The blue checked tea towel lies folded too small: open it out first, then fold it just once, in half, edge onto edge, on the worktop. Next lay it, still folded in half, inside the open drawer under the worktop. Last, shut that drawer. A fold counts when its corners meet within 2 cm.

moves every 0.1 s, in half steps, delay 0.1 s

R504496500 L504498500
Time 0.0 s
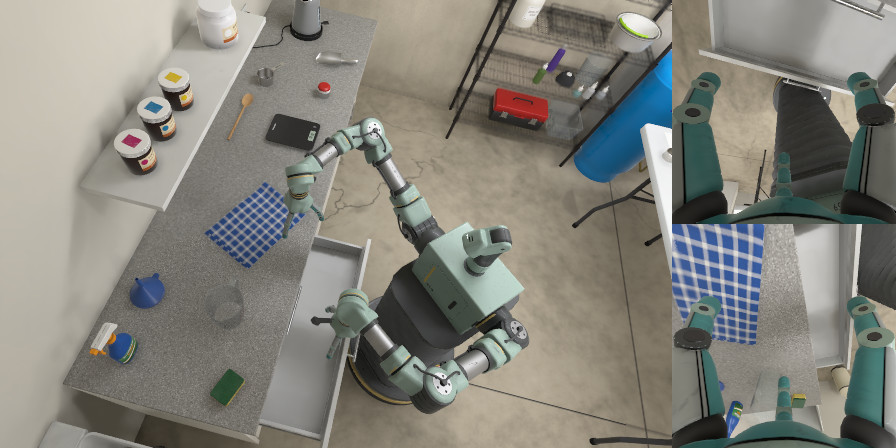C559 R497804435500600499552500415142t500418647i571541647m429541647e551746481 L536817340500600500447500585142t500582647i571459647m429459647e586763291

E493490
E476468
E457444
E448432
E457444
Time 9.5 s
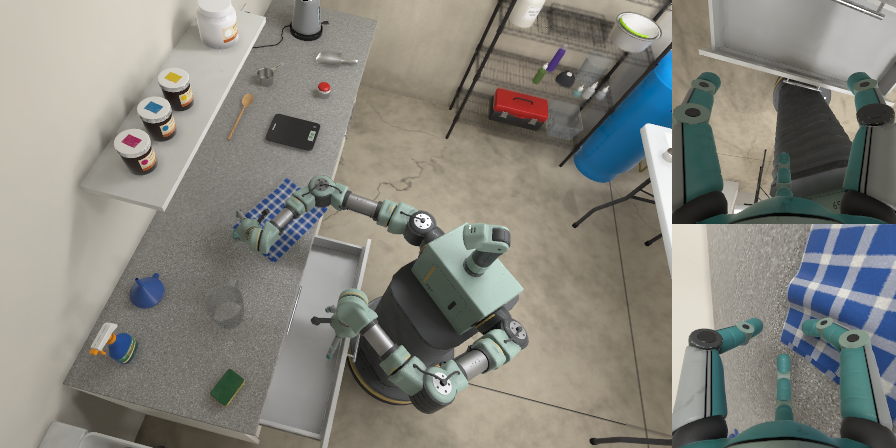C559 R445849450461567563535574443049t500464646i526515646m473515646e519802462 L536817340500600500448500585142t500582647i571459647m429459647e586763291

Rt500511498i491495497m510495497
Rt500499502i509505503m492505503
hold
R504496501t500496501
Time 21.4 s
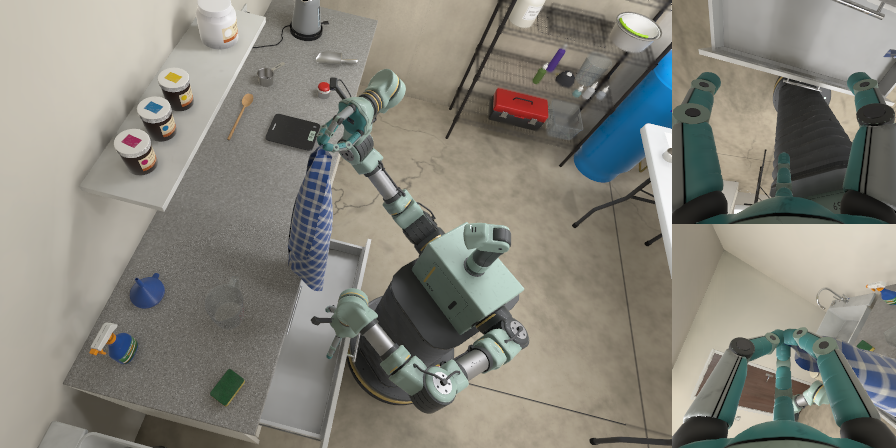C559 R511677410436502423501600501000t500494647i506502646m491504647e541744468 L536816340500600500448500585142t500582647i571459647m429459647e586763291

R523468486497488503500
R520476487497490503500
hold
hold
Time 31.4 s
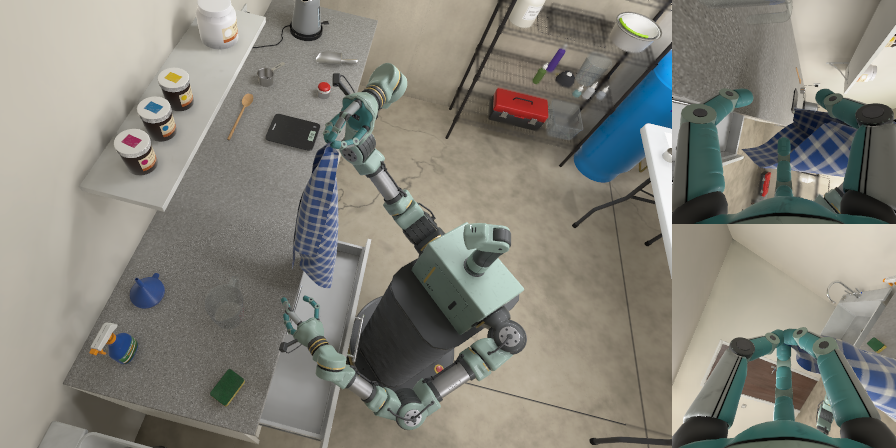C559 R514672407442500419500600500000t500494647i506502646m492505647e542741464 L496817361450526583450414497079t500548646i541476647m459476647e586826287

L460502532541488515500
L472502521529490512500
hold
hold
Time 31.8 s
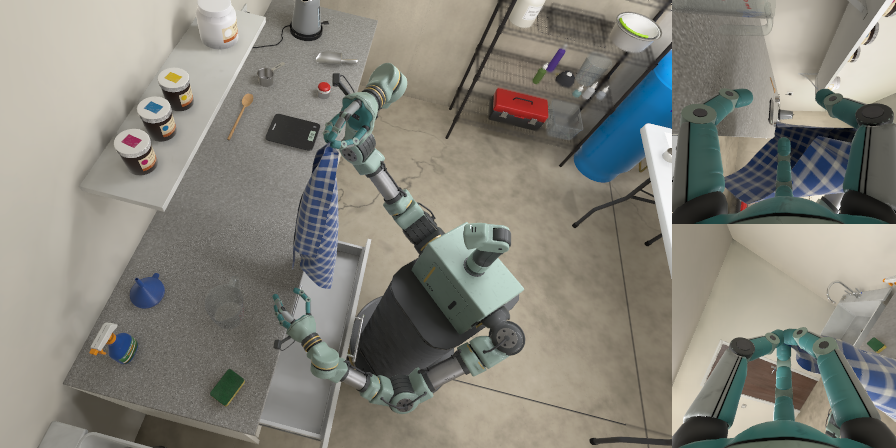C559 R514672407442500419500600500000t500494647i506502646m492505647e542741464 L489817366444505583457413475079t500548646i541476647m459476647e586839299

hold
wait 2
L504498501
hold
hold
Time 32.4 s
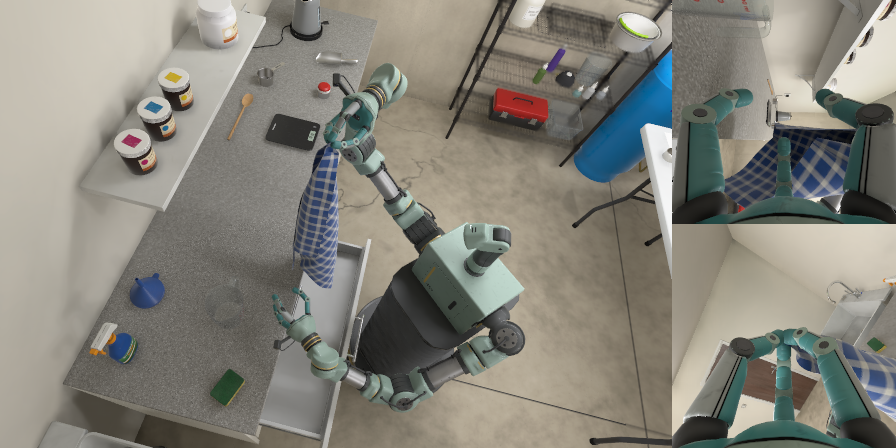C559 R515672407442500419500600500000t500494647i506502646m492505647e542741464 L489817366443503582457413474079t500548646i541476647m459476647e586840300

hold
hold
L505502521502510501500t500495500i496503500m504503500
L507506546507520503500
L507510566511530504500t500495500i496502500m504502500
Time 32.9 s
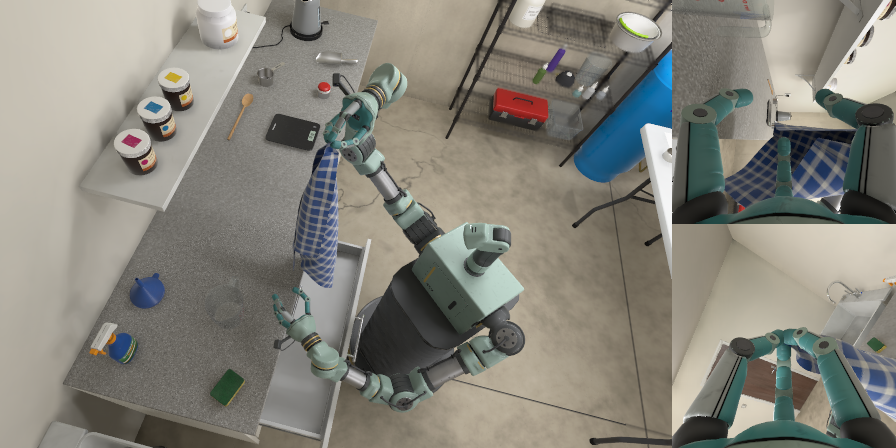C559 R514672407442500419500600500000t500494647i506502646m492505647e542741464 L489817366444503583457413474078t500547646i541477647m459477647e586840300

L507512572512532505500t500495500i495502500m504502500
L507512572512532505500t500497499i496502499m504502499
L508510570510530506500t500488498i484509496m516509496
L509506547507522504500t500497500i495503499m504502499
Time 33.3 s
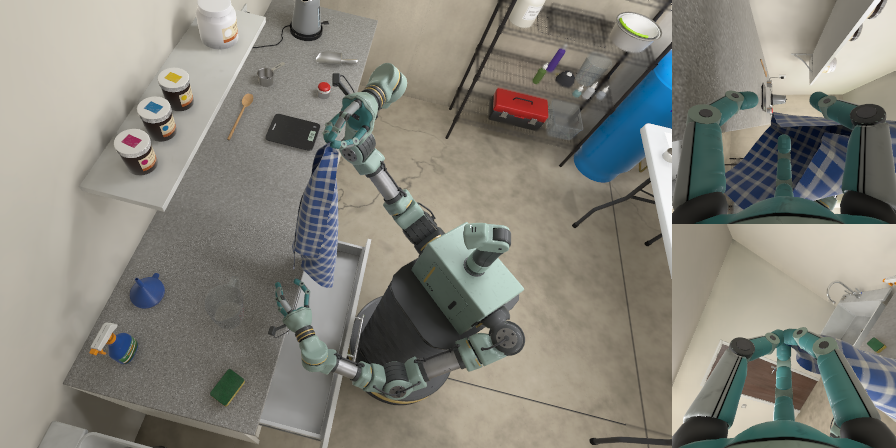C559 R514672407442500419500600500000t500494647i506502646m492505647e542741464 L490820378459497591455414477065t500541646i535480647m464480646e581838310

L508502525t500489498i487507497m512507497
Lt500505501i507496502m494496502
Lt500505501
hold
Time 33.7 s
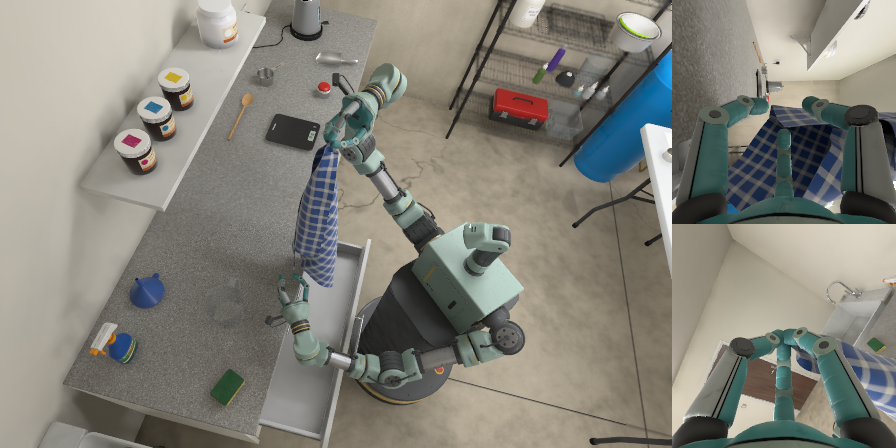C559 R514672407442500419500600500000t500494647i506502646m492505647e542741464 L491821384468493594455414478044t500532645i525485645m474485644e579836316

Lm496498501
hold
hold
L506494501
hold
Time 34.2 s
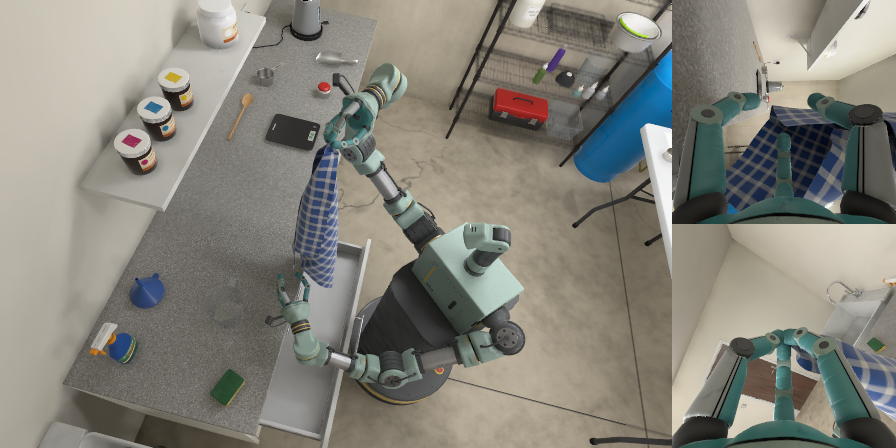C559 R514672407442500419500600500000t500494647i506502646m492505647e542741464 L491821384468493594454414478061t500539646i533480647m466481647e579836316

hold
L506496499
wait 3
L509492512500502500500
L512488526
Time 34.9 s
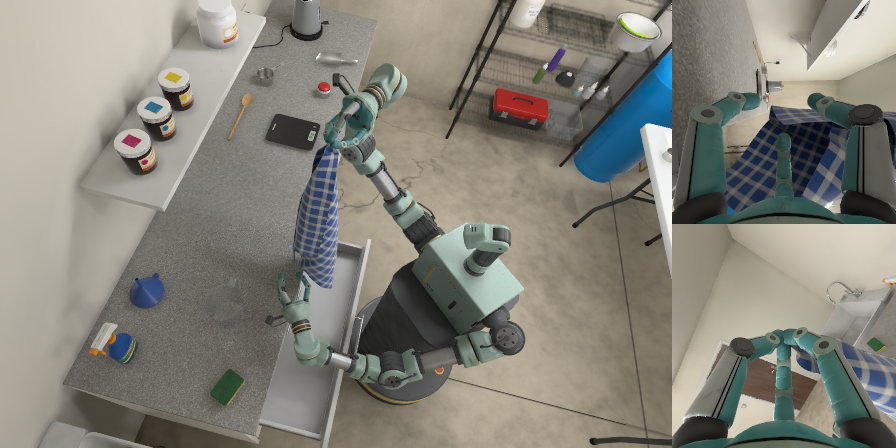C559 R514672407442500419500600500000t500494647i506502646m492505647e542741464 L491821384468493594454414478061t500539646i533480647m466481647e579836316

L517482537500504500500
L518482541500504502500
L518482541500506500500
L518482541
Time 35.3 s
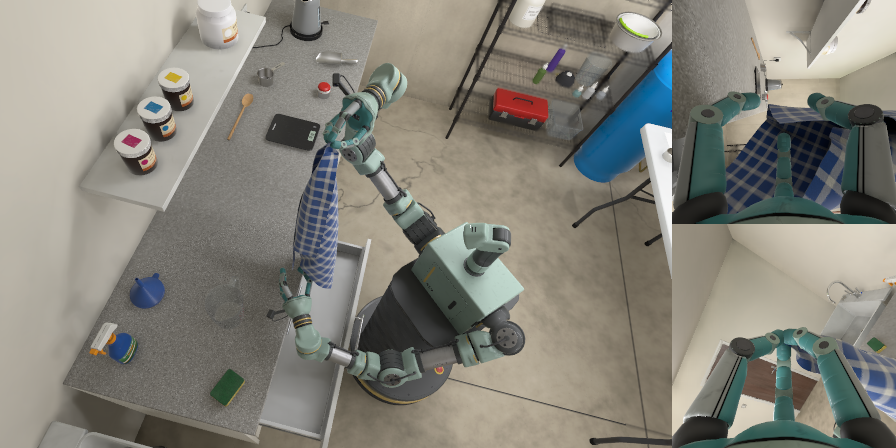C559 R514672407442500419500600500000t500494647i506502646m492505647e542741464 L493819389470493595454414479061t500539646i533480647m466481647e578836318

L517482539500504500500
L517482537500504500500
L514486525
hold
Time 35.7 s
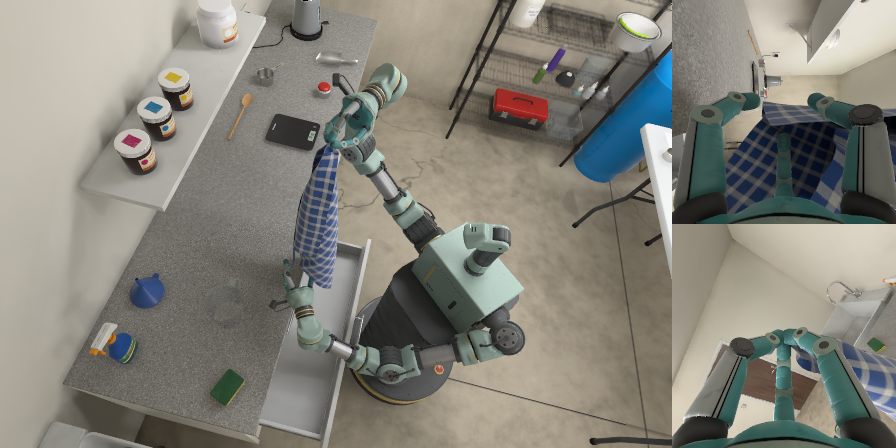C559 R514672407442500419500600500000t500494647i506502646m492505647e542741464 L495816396472493596454414480061t500539646i533480647m466481647e578836321

hold
hold
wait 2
L506498501t500496500i496502500m504502500
L508498500i496503500m505503500
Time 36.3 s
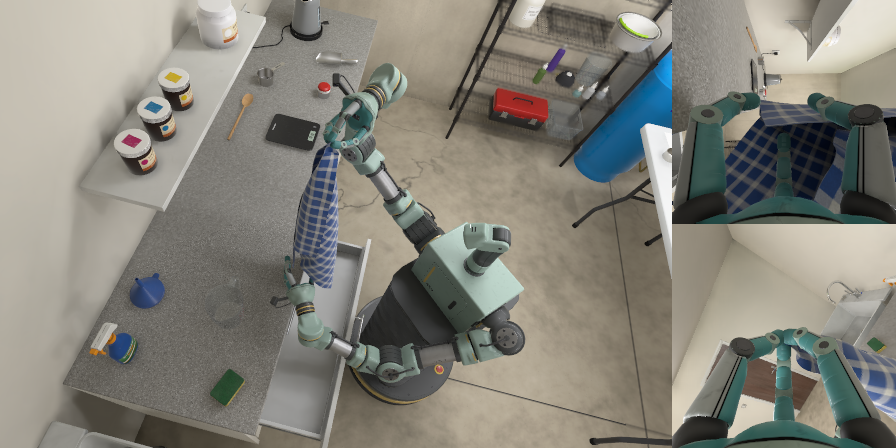C559 R514672407442500419500600500000t500494647i506502646m492505647e542741464 L496816398473493596453414481061t500539646i533480647m466481647e578836321

Lt500496500i496503500
Lt500496500i496503500m505503500
Lt500496500i496502500m505503500
Lt500496500i496502500m505503500
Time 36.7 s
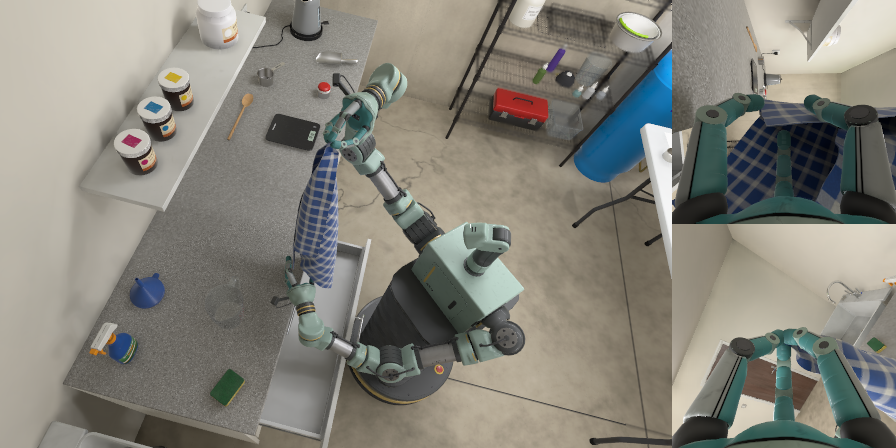C559 R514672407442500419500600500000t500494647i506502646m492505647e542741464 L496816398473493596453414481051t500534646i529484647m472484647e578836321

Lt500496500i496502500m505503500
Lt500496500i496502500m505503500
Lt500496500i496502500m505503500
Lt500496500i496502500m505503500
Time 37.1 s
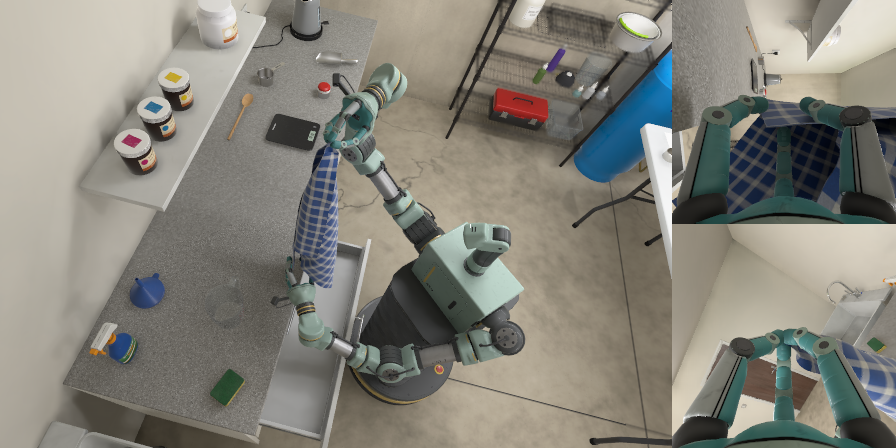C559 R514672407442500419500600500000t500494647i506502646m492505647e542741464 L496816398473493596453414481039t500528646i524486647m478487647e578836321

Lt500496500i496502500m505503500
Lt500496500i496503500m505503500
Lt500496500i496503500m505503500
Lt500496500i496503500m505503500
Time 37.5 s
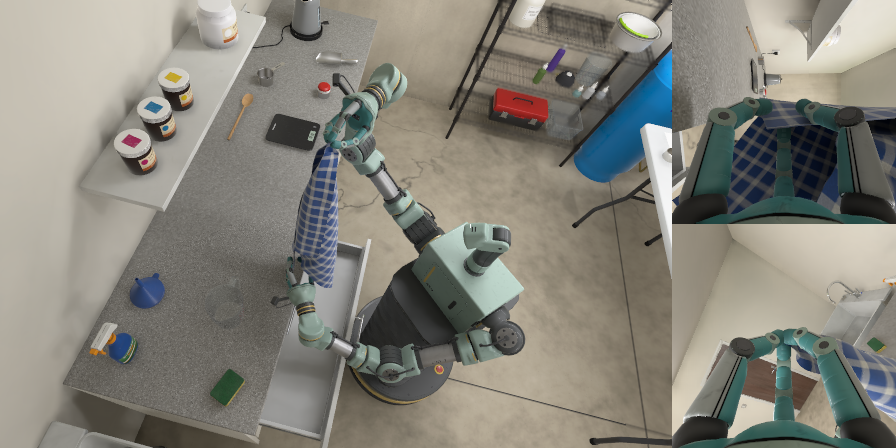C559 R514672407442500419500600500000t500494647i506502646m492505647e542741464 L496816398473493596453414481028t500523646i520489647m483490647e578836321

Lt500496500i495502500m505503500
Lt500496501i495502500m505503500
Lt500496501i495502500m505503500
Lt500495500i495503500m505503500
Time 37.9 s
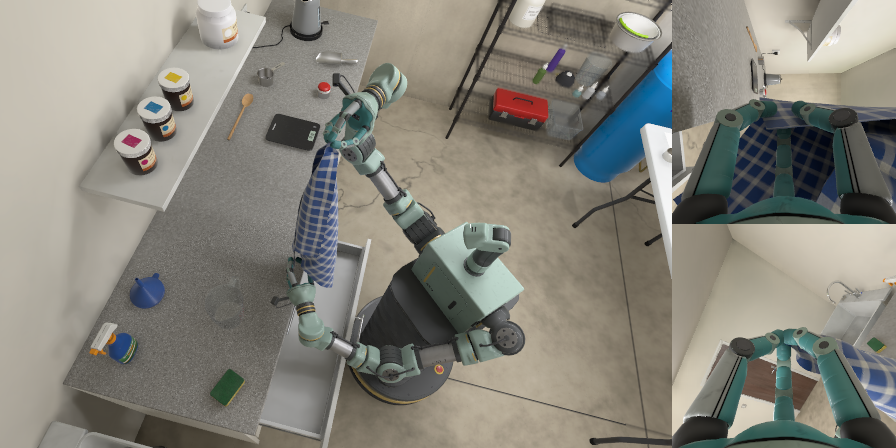C559 R514672407442500419500600500000t500494647i506502646m492505647e542741464 L496816398473493596453414481016t500518647i515491647m489494647e578836321

Lt500494500i495503500m505503500
Lt500494500i495503500m506503500
Lt500494500i495503500m506504499
Lt500493499i493504499m507504498
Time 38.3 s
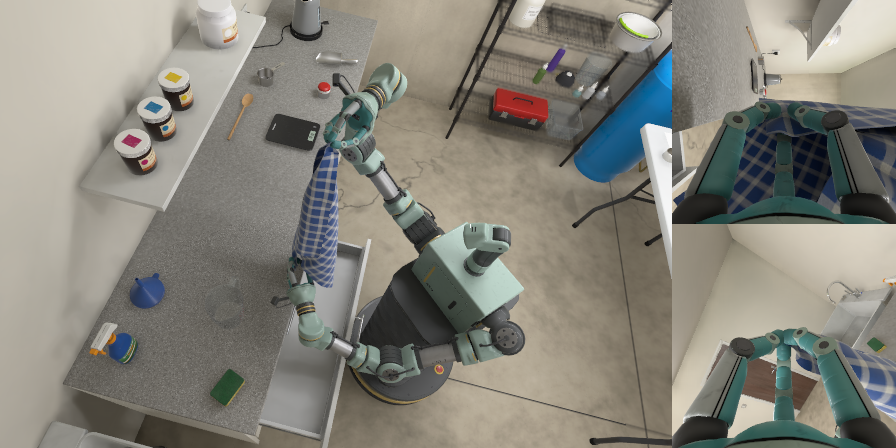C559 R514672407442500419500600500000t500494647i506502646m492505647e542741464 L496816398473493596453414481007t500513648i511494648m493496648e578836321

Lt500495498i492504498m504502497
Lt500493497i492504496m508505496
Lt500482490i479511485m523514484
Lt500473483i468517473m534521471
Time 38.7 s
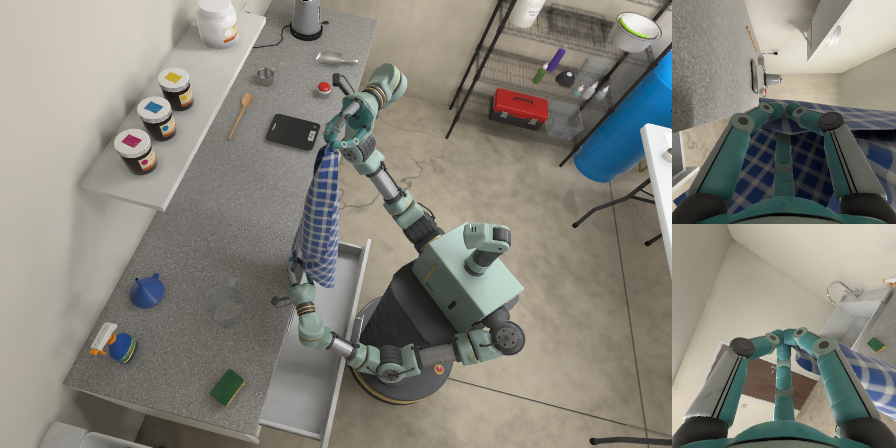C559 R514672407442500419500600500000t500494647i506502646m492505647e542741464 L496816398473493596453414481004t500511648i509496649m493495649e578836321

Lt500469478i464519466m539524462
Lt500472480i466514470
Lm536526463
hold
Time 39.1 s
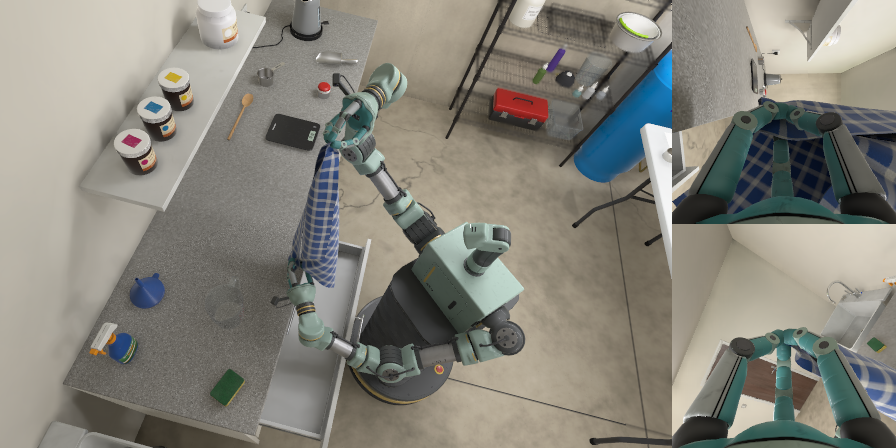C559 R514672407442500419500600500000t500494647i506502646m492505647e542741464 L496816398473493596453414481000t500507646i507503645m497492648e578836321

hold
hold
hold
hold
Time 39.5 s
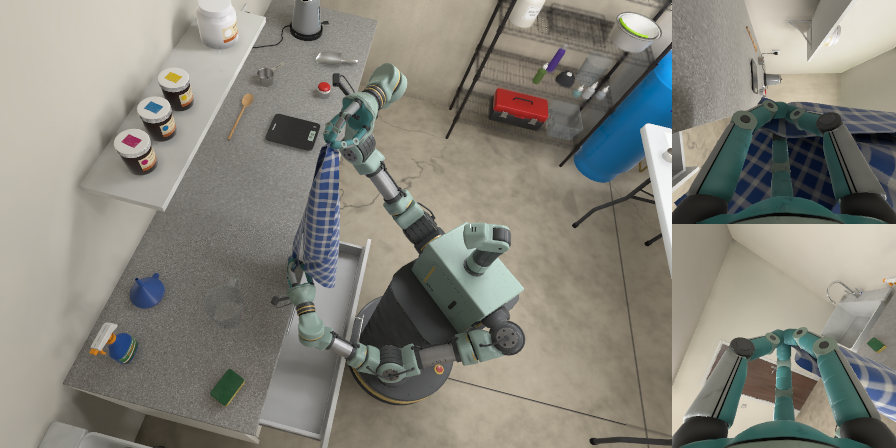C559 R514672407442500419500600500000t500494647i506502646m492505647e542741464 L496816398473493596453414481000t500507646i508503645m498492648e578836321

hold
hold
hold
hold
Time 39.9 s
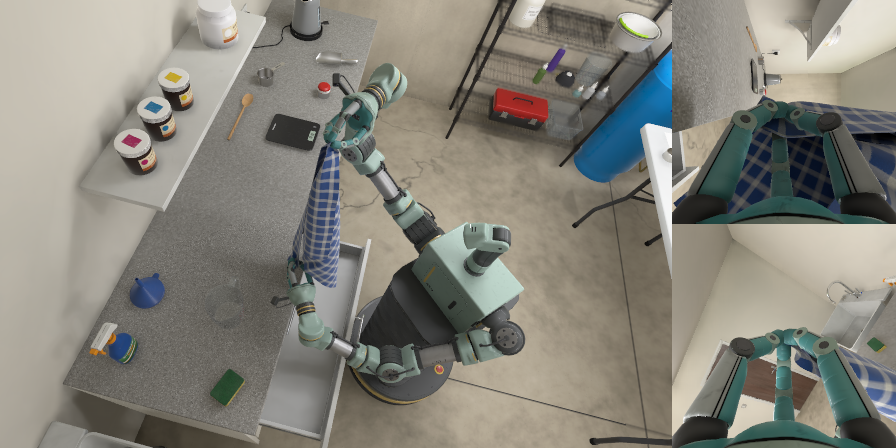C559 R514672407442500419500600500000t500494647i506502646m492505647e542741464 L496816398473493596453414481000t500507646i508503645m499492648e578836321

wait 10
Lm532527465
hold
hold
hold
hold
hold
hold
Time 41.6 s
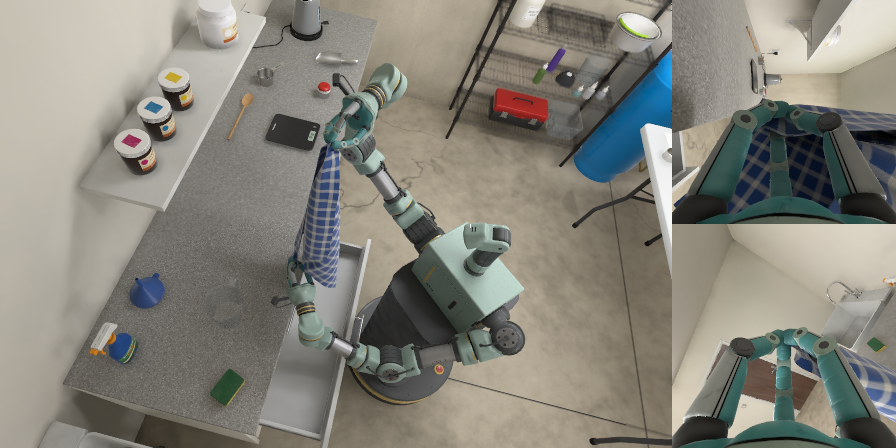C559 R514672407442500419500600500000t500494647i506502646m492505647e542741464 L496816398473493596453414481001t500507646i509504645m504491646e578836321

hold
Lm527527467
hold
hold
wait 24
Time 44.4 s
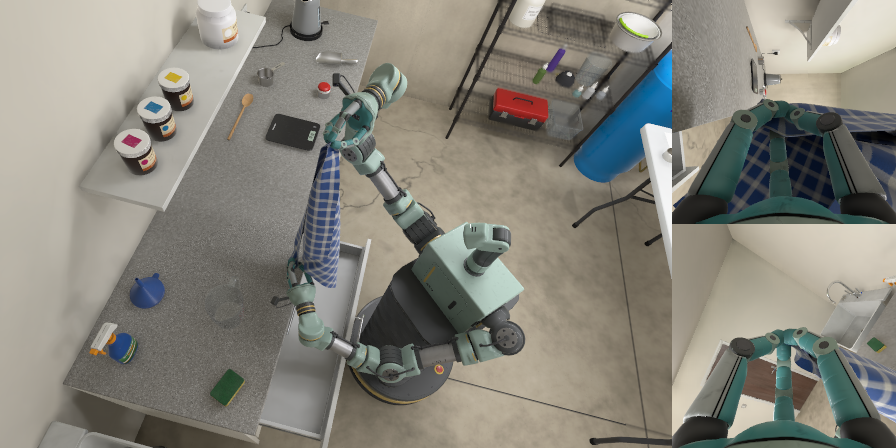C559 R514672407442500419500600500000t500494647i506502646m492505647e542741464 L496816398473493596453414481002t500507646i509504645m504492646e578836321

hold
hold
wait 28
R492500520492506502500 L503484487497498507500
R479504542486514503500 L500470473495494514500
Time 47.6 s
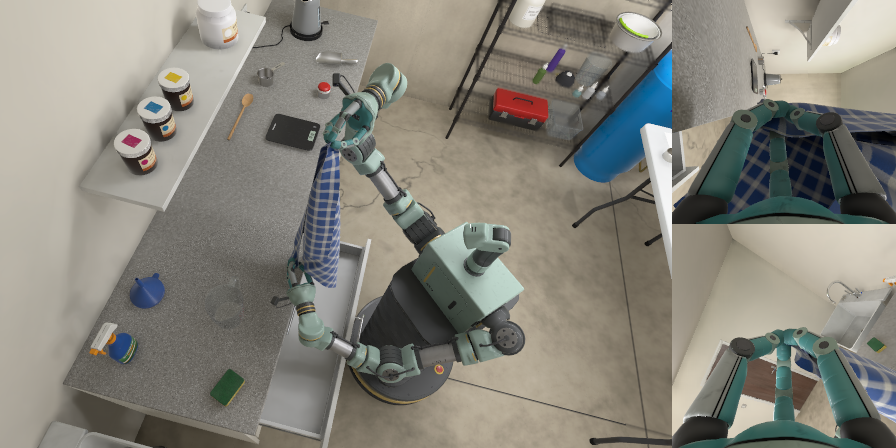C559 R514672407442500419500600500000t500494647i506502646m492505647e542741464 L496816398473493596453414481002t500507646i509504645m504491646e578836321

R461508571479522505500 L496452456491490521500
R453512587473528506500 L492442448489486525500
R447514599470532505500 L491432445488486527500
R444518604468534505500 L491430445488484527500
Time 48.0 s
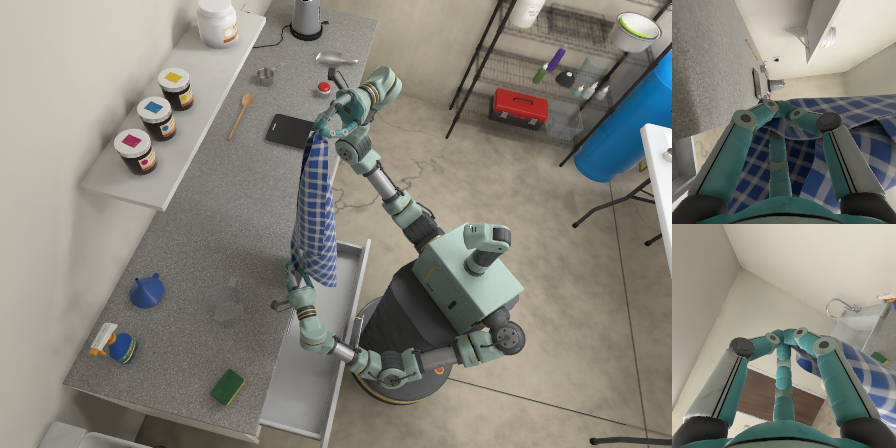C559 R507674419432489427497599488000t500494647i506502646m492505647e540747469 L495809391468495595465408483002t500507646i509505645m505492646e578834316

R447520605470534503500 L491426453486486530500
R449524605472534503500 L491426461485484530500
R453530606475532500500 L490422476485486530500
R453536608479530497500 L491420488485484530500e486458495
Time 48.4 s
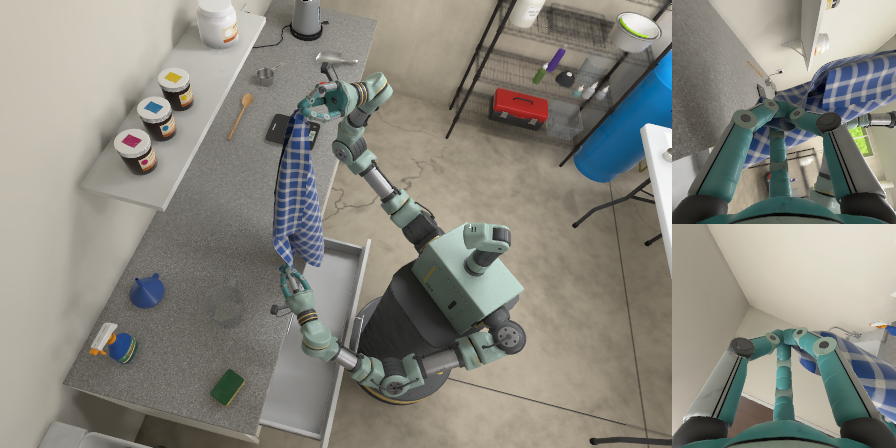C559 R497678437420477445491596473000t500494647i506502646m492505647e538758478 L492797383461496592482402488002t500507646i509505645m505492646e577828310

R457540607480530494500 L491420498485486530500
R457542607480530492500e517556547 L493418504485486530500
R459542604480530492500 L493420504484486528500
R457542605480528492500 L492418502484484528500
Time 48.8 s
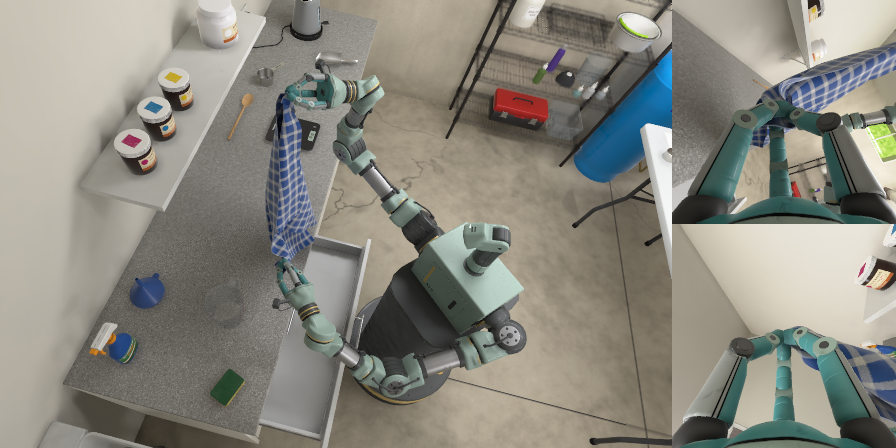C559 R489685456411474463488592463000t500494647i506502646m492505647e540768485 L490784383454497589500400497002t500507646i509505645m505492646e575821308

R459540604480528492500 L492420502485484530500
R457542605480530492500 L490420502485484530500
R459544604480530492500 L489424507486486528500
R459550604480530492500 L490428509487486524500
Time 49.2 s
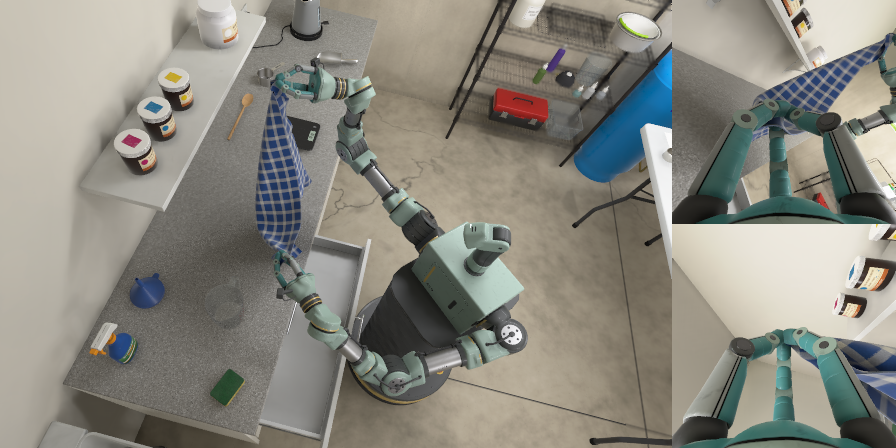C559 R481692474405474481486588454000t500494647i506502646m492505647e543775491 L487772383447497585516402507002t500507646i509505645m506492645e573812308

R462556601482528494500 L489436513489488521500
R466562598482528494500 L489444515490490517500
R468568592484526493500 L486452520491490512500
R470572589486526493500 L487458522492490508500
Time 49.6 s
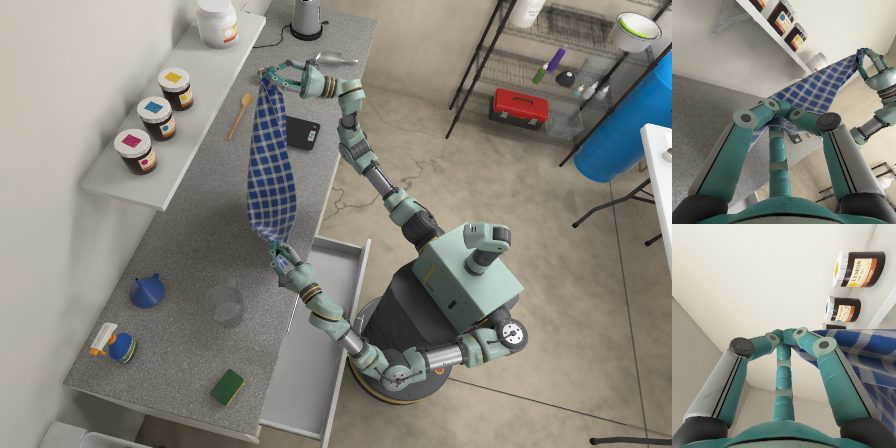C559 R473703492403477499481583448000t500494647i506502646m492505647e546782496 L484761385442496581527405515003t500507646i509505645m506492645e572803310

R469576587486526493500 L485462522492490508500
R470578589486526493500 L485462524492492508500
R470578589486526491500 L485464524494492508500
R470576589486526491500 L487464524493492506500
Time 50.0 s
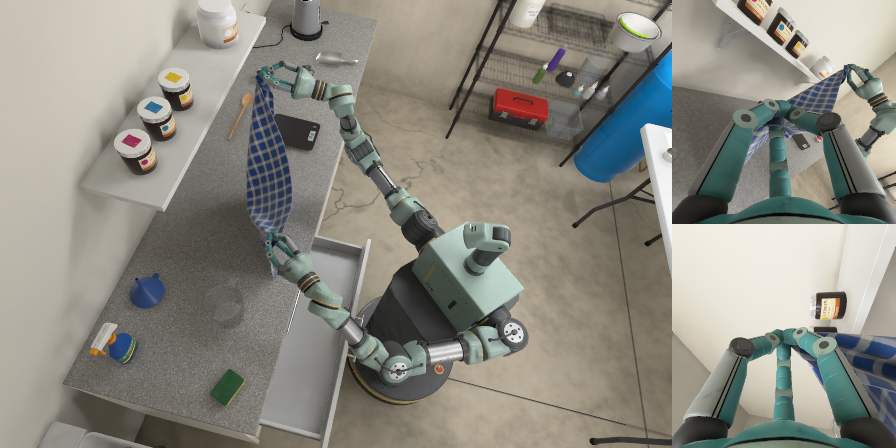C559 R467716507403482515476580444000t500494647i506502646m492504647e552790502 L481755389438498578530407521003t500507646i509505645m506492645e570796314

R471576587486526491500 L487464524493492506500e498450533
R471574585486526493500 L487464522493492506500
R474570580486524495500 L489466521493492506500
R476562573488522495500 L490470519493492506500
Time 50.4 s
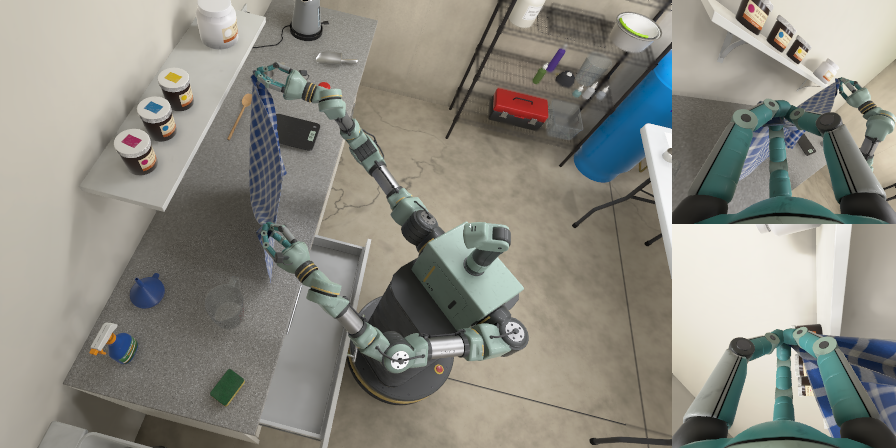C559 R462730522406489531472576442000t500494647i506502646m492504647e557793505 L478750393435499576532409526003t500507646i509505645m506492645e570788319

R479552560490518494500 L493474516495494505500m525526468
R485542549493514496500 L495478514497496505500
R489532540493512497500 L496480509497496503500e502470526
R491526533493510497500 L497482507e505472521
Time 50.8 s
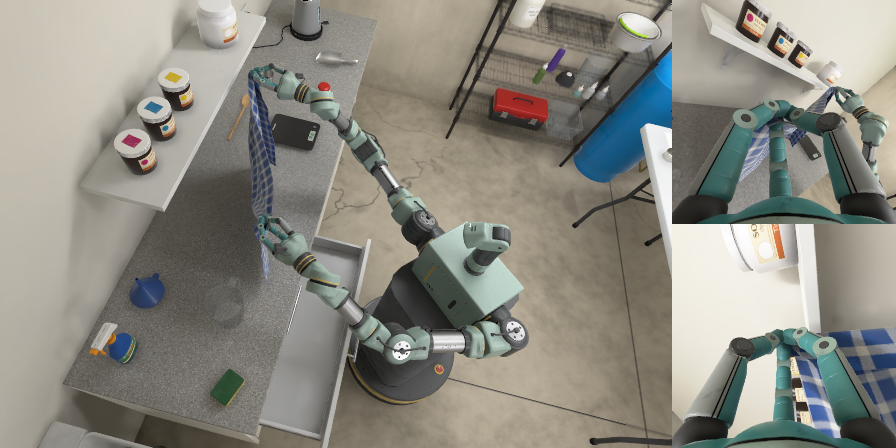C559 R458739533409493541468574440000t500494647i506502646m492504647e559795506 L475746396432499573534411530003t500507646i509505645m506492645e570783324

R494514520 L501486504499498502500e503478514
R500506510498504499500e491502498 L504494501
Re491504496
hold
